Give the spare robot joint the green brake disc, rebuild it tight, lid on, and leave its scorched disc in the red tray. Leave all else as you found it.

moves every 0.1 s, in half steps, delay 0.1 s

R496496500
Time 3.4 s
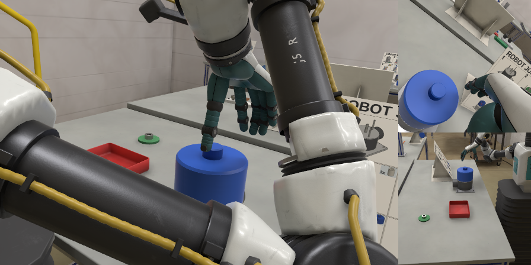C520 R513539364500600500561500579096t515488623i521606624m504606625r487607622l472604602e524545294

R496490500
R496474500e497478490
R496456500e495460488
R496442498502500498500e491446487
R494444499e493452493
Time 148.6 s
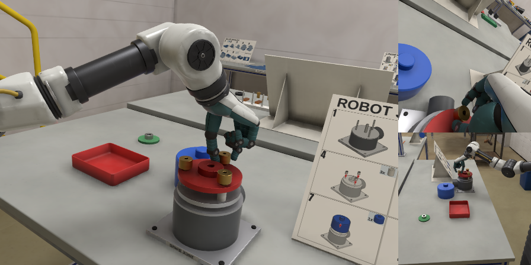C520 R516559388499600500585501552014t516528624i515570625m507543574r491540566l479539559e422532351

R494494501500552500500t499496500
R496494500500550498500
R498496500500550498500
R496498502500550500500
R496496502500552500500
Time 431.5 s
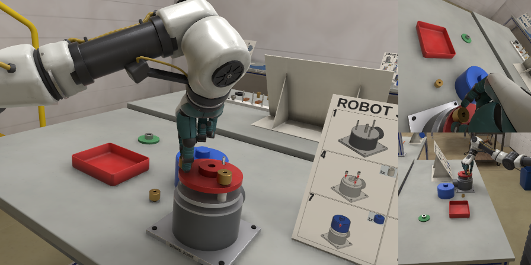C520 R497558380500600500485500599017t517525625i515567625m507545563r490542556l478542551e427520346

R494494499t499499500i500502501m500499506r500499506l501498505
R496494500m500500506r500499505l500498504
R496494500500516498500i500502500m500500506l501499506
R496496500500536498500t499500500m500500505r500500502
R494496497498548500500m500499504r500500502l501499504
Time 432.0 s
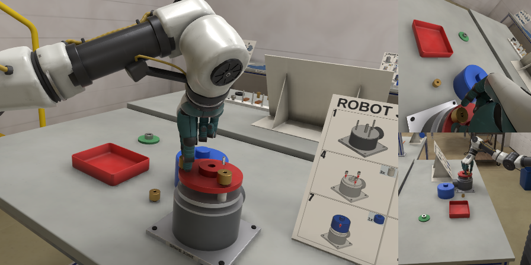C520 R497558380501600500492500600018t516524625i515569625m507544571r490541561l478539556e426521345

R494496497500554500500m500500502r500500502l500500502
R496496498500566500500r500500502
R496496498502578500500r500500502l500500501
R496496500502586500500r500500502
R494496503502588500500m499500501
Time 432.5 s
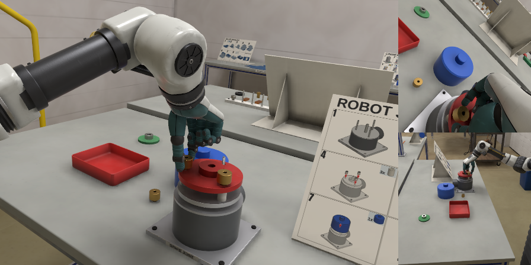C520 R498558380500600499547501589018t515524625i515570625m507544574r490541565l479539559e421530324

R494496505502574500500r500500501
R496496502502544500500
R498498500502516500500
hold
hold
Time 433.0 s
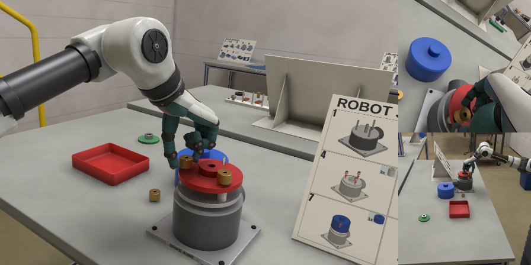C520 R498558380500600500579500562018t515524625i516570625m506543574r490540566l479539560e417532317

Rt500504500i500498501
Rt500506500i500497501
Ri500496500
Rt500502500i500496500
Rt500504499i500495499m500500499l500500499
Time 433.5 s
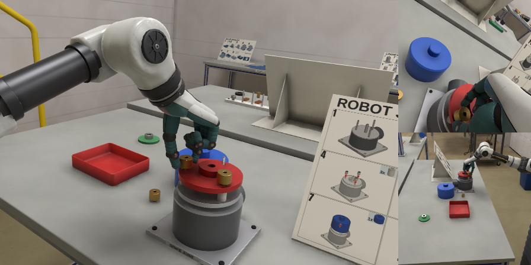C520 R498558380500600500579500562013t515528625i516567626m506543574r490540566l479539560e417532317

Rt501509497i501491497m501500497r500500497l500500498
Rt501514496i501487496l501500497
Rt501511497i501491497m500500497r500500497
Rt500512497i501491498m500500497r500500497l501501497
Rm500500497
Rm500500497r500500497l500500498
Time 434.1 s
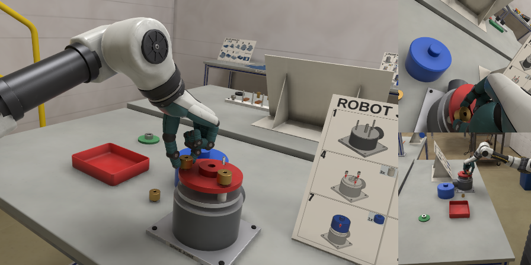C520 R498558380500600500578500562009t516529624i516563625m506544570r490540562l479540556e417532317

Rm500500497r500500497l500500498
R498496500500498500500
R498496500500474500500i501491497m500500497r500501497l500501498
R498496500498440500500
R498496500498418500500t500514496i501489497m500500497l500501498
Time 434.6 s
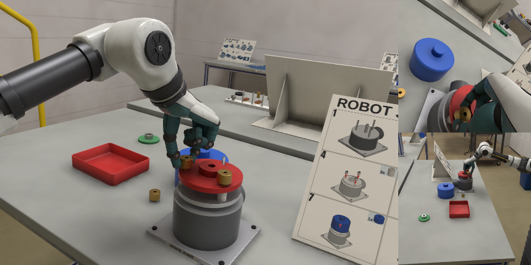C520 R497558380500600500571500570009t516529624i516563625m507544566r490541558l479540553e417532317

R498496500500412500500m500501498r500501499
R500496500502416500500l500501499
R500496502502428498500m500501499r500501499
R498496502500438498500
R498496502500444498500t496514496r499501499
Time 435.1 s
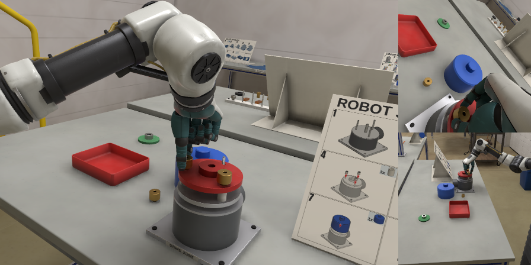C520 R497558380500600500512500599010t518529624i515563625m507545563r490542556l478541551e423528332

R496496502500454500500
R496496504500472500500
hold
R494496503
hold
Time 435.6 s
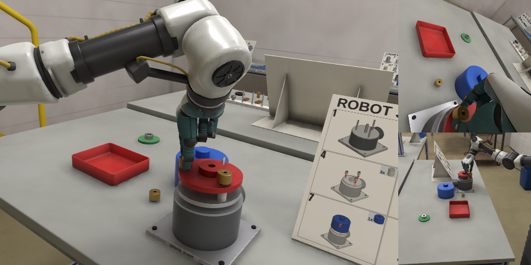C520 R497558380500600500486500599009t517530624i515563625m507545563r490543556l478542551e427520347

hold
Rt497511497i502491497
Rt499505499i501496499
Rt500499500i500501500
Rt500497500i499503500
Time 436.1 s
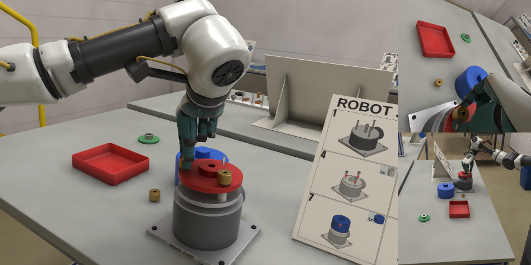C520 R497558380500600500486500599010t517529625i516563625m507545563r490543556l478542551e427520347

Rt500496500i500505500
Ri500505500
Rt500498500i500503500
hold
Rm500499502r500499502l500499501
Rt499500500i500501500m500499506r500499504l500499504
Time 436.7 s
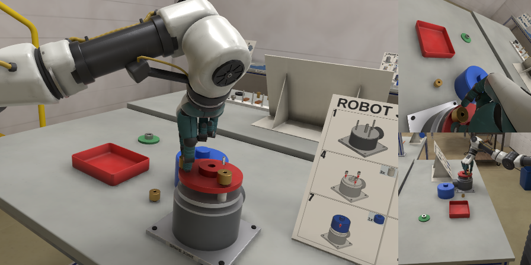C520 R497558380500600500486500599018t517524625i515568625m507545563r490543556l478542551e427520347

R494496499500502500500m500500507l500499503
R496496498500518500500m500500506r500499506l501499505
R496496498500536500500t499500500m500500506r500500504
R494496497500550500500m500499504r500500503l500500503
R494494497500554500500m499500502r500500502l500500502
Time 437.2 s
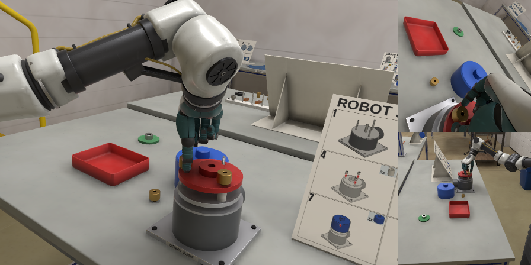C520 R498558380500600499502501600018t516524625i515570625m507544572r490541563l479540557e425524341

R494494499500566500500m499500501r500500502
R496496502500578500500
R494498503502586500500m500500501r500499501l501500501
R496496502502588500500r500499501
R496496502502572500500l500499501
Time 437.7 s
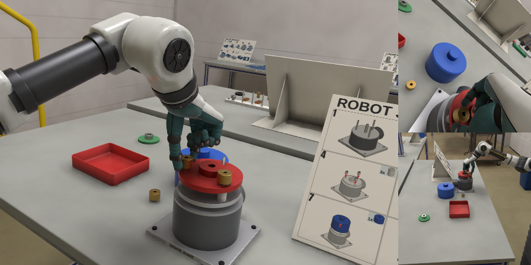C520 R498558380500600499560501580018t515524625i515570625m506543574r490541565l479540559e419531321

R498496502502542500500
hold
R498496500
hold
Rt500506500i500497501
hold
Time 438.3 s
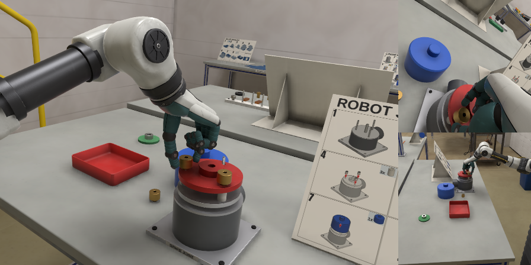C520 R498558380500600500579500562018t515524625i515570625m506543574r490540566l478539560e417533318

Rt500506500i500495500
Rt500503499i500497499
Rt500507498i500494498m500500499r500500499l501500499
Rt501512496i501490497m500500497r500500497l501500497
Rt501512496
